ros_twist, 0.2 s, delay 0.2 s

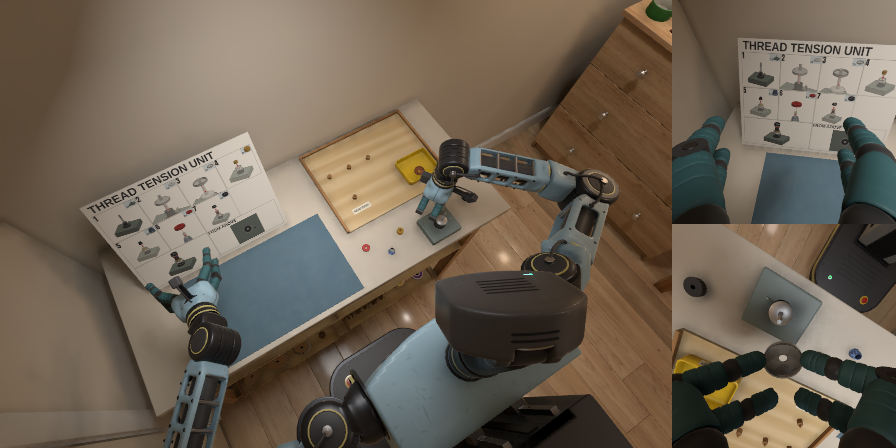R 393 -267 866, 0 0 -100, -50 87 0, 27, tips 19 -22 109, 19 21 110, -19 17 106, -19 -13 106. L 479 360 1010, 88 9 -47, 11 -99 0, 112, tips 19 66 131, 19 -66 131, -19 -66 131, -19 66 131. Base. Camera 97 206 1822, 36 -21 -91, -51 -86 0

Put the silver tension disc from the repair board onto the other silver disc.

right_twist: {linear: {x: -0.015, y: -0.008, z: -0.034}, angular: {x: 0.00, y: 0.00, z: 0.00}}
right_gripper: {position: 0.012}
right_thumb: {thumb_x: 0.000, thumb_y: 0.000, thumb_z: 0.000}
right_index: {index_x: 0.000, index_y: 0.000, index_z: 0.000}
right_middle: {middle_x: 0.000, middle_y: 0.000, middle_z: 0.000}
right_ring: {ring_x: 0.000, ring_y: 0.000, ring_z: 0.000}
left_twist: {linear: {x: 0.000, y: 0.000, z: 0.000}, angular: {x: 0.00, y: 0.00, z: 0.00}}
left_gripper: {position: 0.112}
left_thumb: {thumb_x: 0.000, thumb_y: 0.000, thumb_z: 0.000}
left_index: {index_x: 0.000, index_y: 0.000, index_z: 0.000}
left_middle: {middle_x: 0.000, middle_y: 0.000, middle_z: 0.000}
left_ring: {ring_x: 0.000, ring_y: 0.000, ring_z: 0.000}
cmd_vel: {linear: {x: 0.000, y: 0.000}, angular: {z: 0.00}}
